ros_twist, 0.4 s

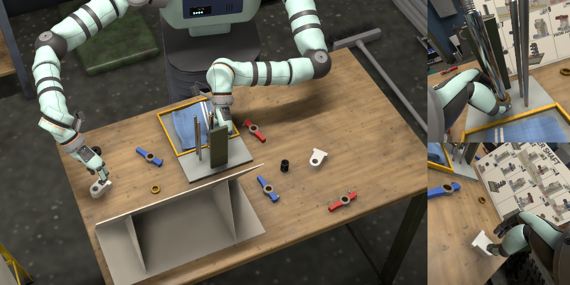R 598 -396 66, 0 0 -100, 72 69 0, 24, tips 13 21 105, 18 58 106, 3 58 105. L 531 -64 55, 22 -44 -87, -90 -43 -1, 14, tips 14 -19 104, 13 -55 105, 5 -37 56. Base. Camera 1665 -211 1549, -60 8 -79, 14 99 -1

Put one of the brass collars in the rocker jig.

right_twist: {linear: {x: 0.000, y: 0.000, z: 0.000}, angular: {x: 0.00, y: 0.00, z: 0.00}}
right_gripper: {position: 0.025}
right_thumb: {thumb_x: 0.000, thumb_y: 0.000, thumb_z: 0.000}
right_index: {index_x: 0.000, index_y: 0.000, index_z: 0.000}
right_middle: {middle_x: 0.000, middle_y: 0.000, middle_z: 0.000}
left_twist: {linear: {x: 0.003, y: -0.002, z: -0.059}, angular: {x: 0.00, y: 0.00, z: 0.00}}
left_gripper: {position: 0.000}
left_thumb: {thumb_x: -0.001, thumb_y: -0.014, thumb_z: -0.002}
left_index: {index_x: 0.001, index_y: 0.010, index_z: -0.002}
left_middle: {middle_x: 0.000, middle_y: 0.000, middle_z: -0.006}
cmd_vel: {linear: {x: 0.000, y: 0.000}, angular: {z: 0.000}}
